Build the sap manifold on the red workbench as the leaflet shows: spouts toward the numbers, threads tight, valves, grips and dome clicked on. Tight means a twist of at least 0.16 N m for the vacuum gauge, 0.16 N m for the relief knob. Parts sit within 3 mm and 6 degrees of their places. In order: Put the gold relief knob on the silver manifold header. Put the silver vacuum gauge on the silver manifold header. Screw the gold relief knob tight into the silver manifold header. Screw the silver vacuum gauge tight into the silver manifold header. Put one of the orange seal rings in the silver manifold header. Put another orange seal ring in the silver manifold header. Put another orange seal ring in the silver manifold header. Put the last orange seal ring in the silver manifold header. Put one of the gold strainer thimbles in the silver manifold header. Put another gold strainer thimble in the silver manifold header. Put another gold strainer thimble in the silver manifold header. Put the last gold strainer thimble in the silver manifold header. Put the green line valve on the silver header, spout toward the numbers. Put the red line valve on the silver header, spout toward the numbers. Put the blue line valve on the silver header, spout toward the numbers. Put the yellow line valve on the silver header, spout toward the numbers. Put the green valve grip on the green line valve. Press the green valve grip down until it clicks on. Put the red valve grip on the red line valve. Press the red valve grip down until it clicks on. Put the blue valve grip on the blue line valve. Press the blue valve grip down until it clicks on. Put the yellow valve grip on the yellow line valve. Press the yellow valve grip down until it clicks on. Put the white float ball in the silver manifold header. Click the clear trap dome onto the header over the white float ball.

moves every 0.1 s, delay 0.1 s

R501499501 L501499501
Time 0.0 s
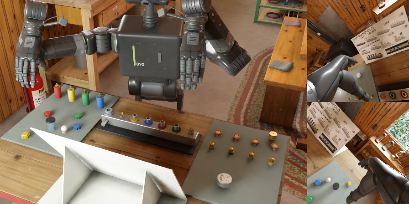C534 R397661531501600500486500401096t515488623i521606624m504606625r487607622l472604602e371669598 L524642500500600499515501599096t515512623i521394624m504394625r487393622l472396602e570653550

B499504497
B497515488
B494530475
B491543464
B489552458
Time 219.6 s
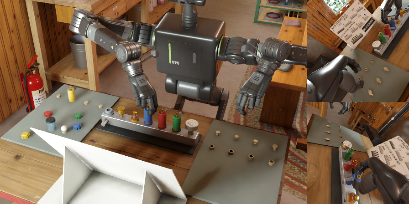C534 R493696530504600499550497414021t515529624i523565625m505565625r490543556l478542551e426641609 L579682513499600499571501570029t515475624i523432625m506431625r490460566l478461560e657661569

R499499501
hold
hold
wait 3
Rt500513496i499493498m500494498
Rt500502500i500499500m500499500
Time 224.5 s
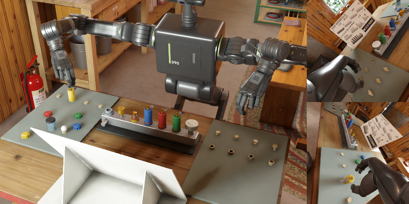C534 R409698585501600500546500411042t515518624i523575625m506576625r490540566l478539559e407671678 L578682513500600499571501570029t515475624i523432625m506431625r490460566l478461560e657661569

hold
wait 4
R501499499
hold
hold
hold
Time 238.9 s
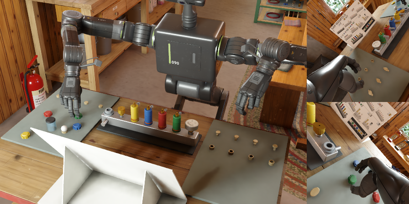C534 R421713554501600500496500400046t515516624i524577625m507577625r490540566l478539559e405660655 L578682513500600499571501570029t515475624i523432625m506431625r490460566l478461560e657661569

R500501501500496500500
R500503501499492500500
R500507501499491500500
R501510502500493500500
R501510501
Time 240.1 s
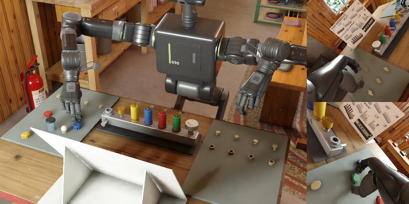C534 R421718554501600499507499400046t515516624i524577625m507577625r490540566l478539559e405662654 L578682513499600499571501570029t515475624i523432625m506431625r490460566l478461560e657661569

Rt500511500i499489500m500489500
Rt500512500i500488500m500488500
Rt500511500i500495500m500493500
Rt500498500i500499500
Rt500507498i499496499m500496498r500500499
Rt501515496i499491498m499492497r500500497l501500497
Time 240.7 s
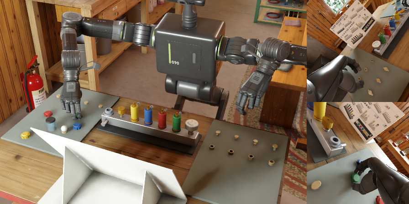C534 R421718554501600500507500400029t515524625i524567626m507567626r490540566l478539559e405662654 L578682513499600499571501570029t515475624i523432625m506431625r490460566l478461560e657661569

Rt502523493i498488497m499490496
R501494501r500500497
R501485501t502522494i498488497m500489496r500500497l501500498
R506471499i499488496m500488496l501500498e502489499
R513459497r500500497l500500498e503484495
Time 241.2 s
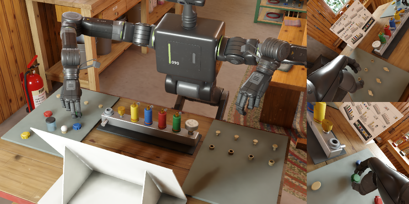C534 R421714554501600500507500400025t515526624i523565626m506566625r490540561l479539556e405661655 L578682513500600499571501570029t515475624i523432625m506431625r490460566l478461560e657661569

R523454492500499501500l500500498e505478487
R532457488t501523493m500489496r500501497l500500498
R541462485500499500500
R547470484i498490497r500501498l500501498
R551476484500499500500e513475470
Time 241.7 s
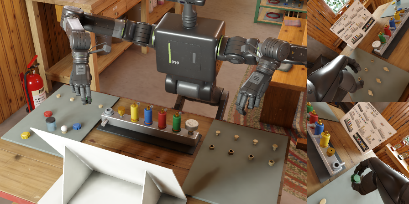C534 R438693547501600500508500400025t515525624i524564625m507565625r490541557l479540552e408649645 L578682513500600499571501570029t515475624i523432625m506431625r490460566l478461560e657661569

R552481483500498500500e516474468
R553483482t502523493r499501499l500501499e518476466
R554486481499498499500e521478464
R554490482e524479463
R554491482500499500500e527480463
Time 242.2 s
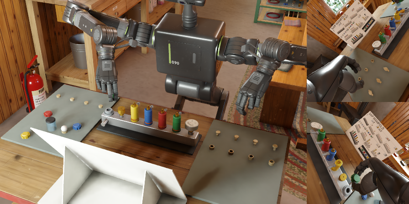C534 R465686538501600500511500401025t515525624i524565625m507566625r490542556l478541551e418637628 L578682513500600499571501570029t515475624i523432625m506431625r490460566l478461560e657661569

R554491481500499500500e530481463
R554492481
R554492481499499500500
R554492482499499500500
R554492483e539489469
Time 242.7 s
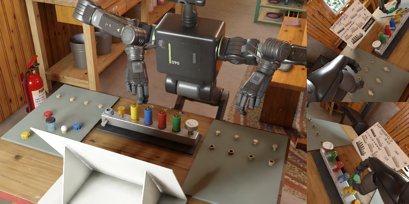C534 R492682528500600500512500401025t515525624i524565625m507566625r490542556l478541551e434630609 L579682513499600499571501570029t515475624i523432625m506431625r490460566l478461560e657661569

R554492483500499499500e542489471
R550494484499498499500e541493473
R544498486e536497477
R532504490499499500500
R519509494
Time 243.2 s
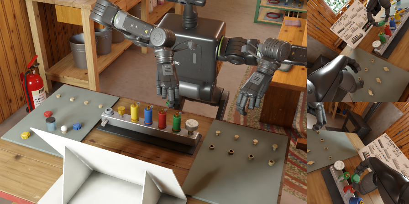C534 R516681520500600500515500401025t515525624i524565625m507566625r490542556l478541551e453627597 L579682513499600499571501570029t515475624i523432625m506431625r490460566l478461560e657661569

R508511498
R501510500
R499507501
R499504501
R500502501
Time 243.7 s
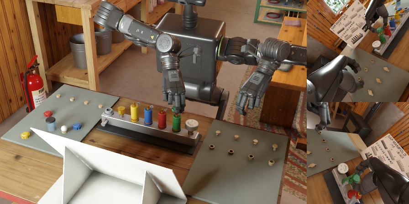C534 R518686519501600499515499401025t515525624i524565625m507566625r490542556l478541551e454628595 L578682513500600499571501570029t515475624i523432625m506431625r490460566l478461560e657661569

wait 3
R499498502
hold
R499498502t503523493r500501500
R498498502
hold
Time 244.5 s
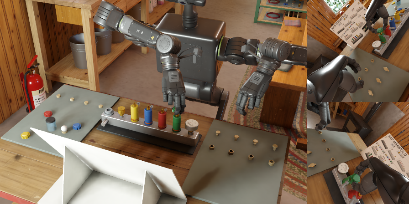C534 R518686519501600499515499401025t515525624i524565625m507566625r490542556l478541551e454629595 L578682513499600499571501570029t515475624i523432625m506431625r490460566l478461560e657661569

hold
R500499502
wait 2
R500501501
R501503501
R501504501
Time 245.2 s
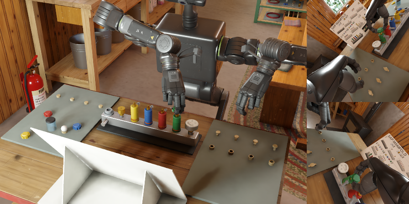C534 R518686519501600499515499401025t516525624i524565625m507565625r490543556l478541551e454629595 L578682513499600499571501570029t515475624i523432625m506431625r490460566l478461560e657661569

R500504501
R499505501
R499505501
hold
R500501502
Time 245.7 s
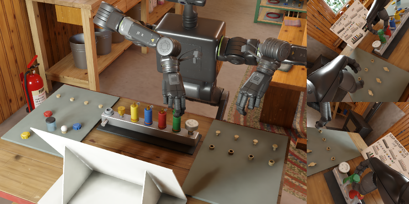C534 R518689519501600499515499401025t516526624i524565625m507565625r490543556l478541551e454630594 L579682513499600499571501570029t515475624i523432625m506431625r490460566l478461560e657661569

hold
hold
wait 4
R500500501
hold
hold
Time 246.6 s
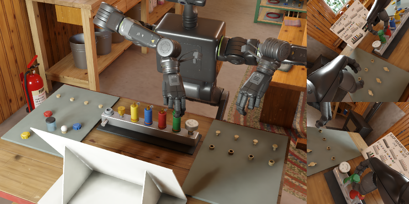C534 R518690519501600499515499401025t516526624i524565625m507565625r490543556l478541551e454630594 L578682513499600499571501570029t515475624i523432625m506431625r490460566l478461560e657661569

hold
Rt500512497i499495499m499494498
Rt499500500i500499500m500499500
Rt500499500i500501500m500501500
R499499502t500499500i500502500m501502500
Rt500499500i500502500m500502500
Rt500498500i500503500m500503500
Rt500492500i500509500m500510500r500499502l500500502
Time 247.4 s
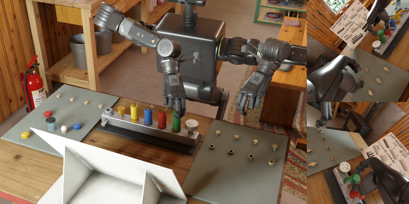C534 R518690519501600499515499401030t516523624i524568626m507568626r490543556l478541551e454630594 L578682513499600499571501570029t515475624i523432625m506431625r490460566l478461560e657661569

Rt500494500m500508500r500498506l500499503
Rr500499505l501498506
Rl500499504
Rr500500502l500500502
Rr500500502l500500502
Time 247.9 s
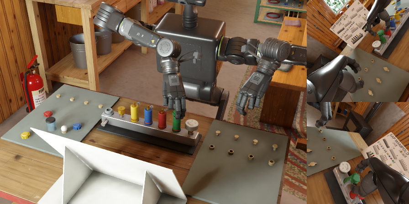C534 R518690519501600499515499401045t515517624i524576626m507577626r490541562l478540556e454630594 L578682513499600499571501570029t515475624i523432625m506431625r490460566l478461560e657661569

Rt500501500r500500502
Rr500500502
R500496501r500500502l501500502
R500492501
R500488501r500499501
R500488500
R500490496
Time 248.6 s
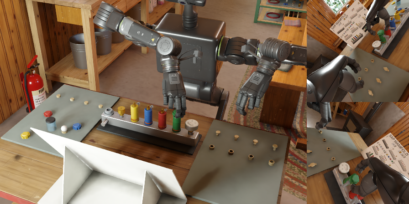C534 R518688519501600499515499401044t515517624i524576626m507577626r490541565l479539559e454629594 L578682513499600499571501570029t515475624i523432625m506431625r490460566l478461560e657661569

R500494490e509500495
R501497486
R501499485
R501501488
R500502493500500500500
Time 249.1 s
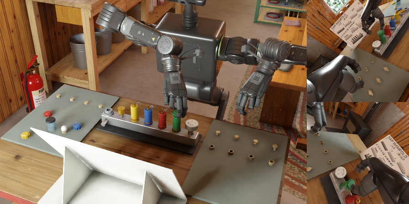C534 R519685513500600500515500401044t515517624i524576626m507577626r490540566l479539559e458631591 L579682513499600499571501570029t515475624i523432625m506431625r490460566l478461560e657661569

R499502498
R499502501
R500502502
R500502501
R500503501
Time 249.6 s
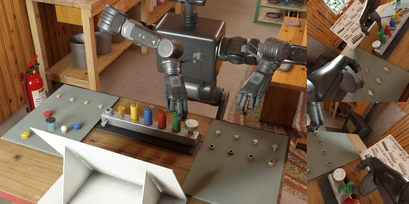C534 R519687511501600500515500401044t515518624i524576626m507577626r490540566l479539559e458632590 L578682513499600499571501570029t515475624i523432625m506431625r490460566l478461560e657660569

R499503501
hold
hold
R499493502t500498501i500501500
R496484503
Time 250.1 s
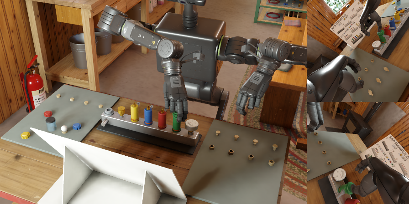C534 R519687511501600500515500401044t515518624i524576626m507577626r490540566l479539559e458632590 L579682513499600499571501570029t515475624i523432625m506431625r490460566l478461560e657660569

R484477507499501500500t500498500
R470479512499502500500e480490517
R456489517500503500500t500500499e469494522
R449501519e463499524
R446508520500502500500e459505526
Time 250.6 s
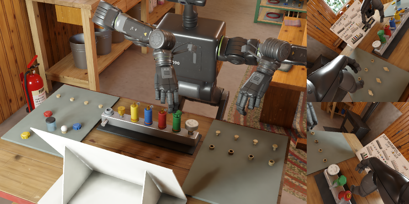C534 R506680516500600500512500401046t515516624i524577626m507577626r490540566l479539559e446629599 L578682513499600499571501570029t515475624i523432625m506431625r490460566l478461560e657661569

R447508520500502500500e460507528
R447509521500502500500e463509528
R448509520500502500500e465511529
R447510520500502500500e467513530
R447510520501502500500e470513531
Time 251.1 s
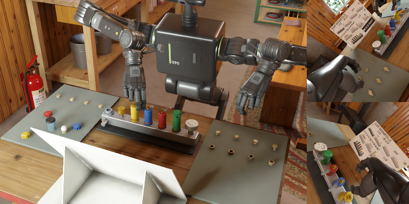C534 R482684524500600499509499400046t515516624i524577626m507577626r490540566l479539559e431632611 L578682513499600499571501570029t515475624i523432625m506431625r490460566l478461560e657661569

R446510521501502500500
R447509521500502500500
R447510520500503500500
R447509519e480517531
R447510520501502500500e483515532
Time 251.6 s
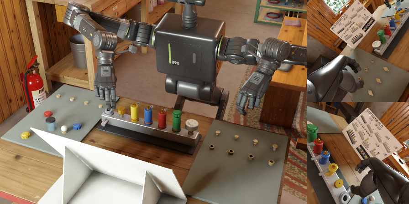C534 R453690535501600499505499400046t515516624i524577626m507577626r490540566l479539559e414643631 L578682513499600499571501570029t515475624i523432625m506431625r490460566l478461560e657661569

R446510520500502500500
R446509520500502500500
R446509520500502501500
R446509520500503501500
R447509520e493515526
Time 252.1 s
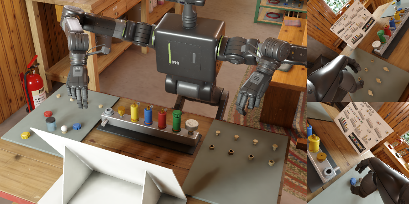C534 R426696544501600499501499400046t515516624i524577626m507577626r490540566l479539559e407652646 L578682513499600499571501570029t515475624i523432625m506431625r490460566l478461560e657661569

R447509520500502500500e495513523
R448509520500502500500e496513521
R448509520500503500500e497512518
R450510519
R460516515500502500500
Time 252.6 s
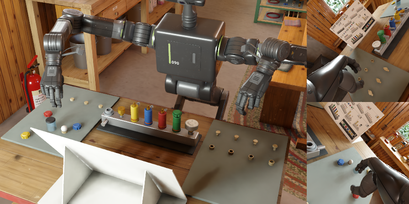C534 R403700553501600499498499400046t515516624i524577626m507577626r490540566l479539559e405658655 L578682513499600499571501570029t515475624i523432625m506431625r490460566l478461560e657661569

R472522510
R485523506
R495519503500501501500
R500512501
R501507501
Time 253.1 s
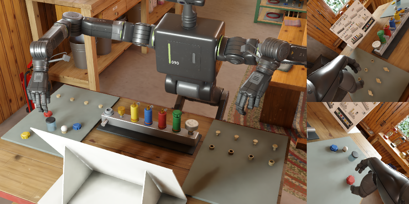C534 R390710557501600499496499400046t515516624i524577626m507577626r490540566l479539559e405663658 L578682513500600499571501570029t515475624i523432625m506431625r490460566l478461560e657661569

R501504501500500500500
R500502501
hold
R501499500
hold
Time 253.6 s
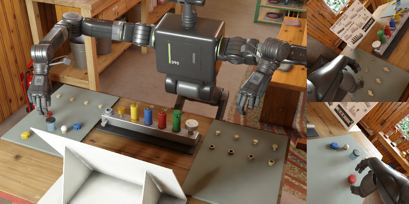C534 R389713558500600499495500400046t515516624i524577626m507577626r490540566l479539559e405663658 L578682513500600499571501570029t515475624i523432625m506431625r490460566l478461560e657661569

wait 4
R501499500
hold
hold
hold
R501501501500495500500
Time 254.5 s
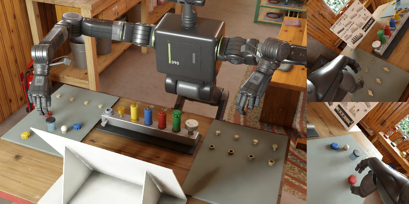C534 R390713557500600499495500400046t515516624i524577626m507577626r490540566l479539559e405663658 L578682513500600499571501570029t515475624i523432625m506431625r490460566l478461560e657661569

R501504501500491500500
R501508501500491500500
R501510501500494500500
R501510501
R500507501
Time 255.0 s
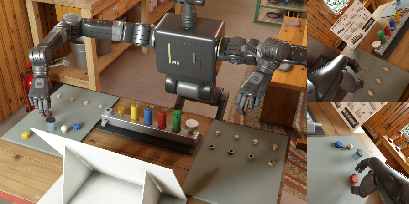C534 R390716557501600500506500400046t515516624i524577626m507577626r490540566l479539559e404665657 L578682513500600499571501570029t515475624i523432625m506431625r490460566l478461560e657661569

R500504501
Rm499501500
hold
hold
Rt500505500i500494500m500494500
Rt500511500i500488500m500488500
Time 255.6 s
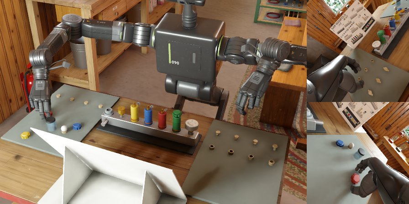C534 R390718557501600499507499400046t515516624i524577625m506577625r490540566l479539559e404665657 L578682513499600499571501570029t515475624i523432625m506431625r490460566l478461560e657661569

Rt500511500i500487500m500488500
R500501502t500510501i499493500m500495500
R500501502t500498500
Rt500506498i499495498m500495498r500500499l500500499
Rt501514495i499491497m500490496r500500497l500500497
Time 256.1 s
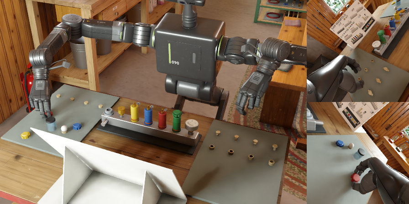C534 R390718557501600499507499400028t515524625i524568626m506567626r490540566l479539559e404665657 L578682513499600499571501570029t515475624i523432625m506431625r490460566l478461560e657661569

Rt502522494i499489497m500489496
R501495501t502522494r500500497l501501497
R503486500500499500500t502522493i499489497m500490496r500500497l501501498
R512476497t502521494l501501498e500491499
R526469493r500500497l500500498e503486497
